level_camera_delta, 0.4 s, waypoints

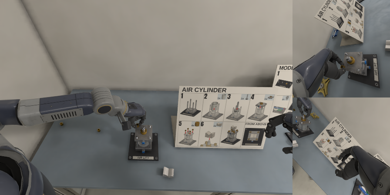R 378 377 200, 0 100 0, -26 0 97, 34, tips 15 22 125, 23 71 125, 6 71 125, -10 41 66, -21 39 60. L -40 539 365, -1 100 0, -82 -1 -57, 0, tips 15 -36 123, 17 -58 124, 6 -44 66, -9 -40 58, -21 -40 53. Base. Head 15 45. Camera 667, 0 71 71, 100 0 0

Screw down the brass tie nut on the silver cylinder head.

R500500500500500500499t500500500i500500500r500500499l500500500 L501499502500560500501t502480492i503520491m500499497r499499499l500499498 B500500500 E500499
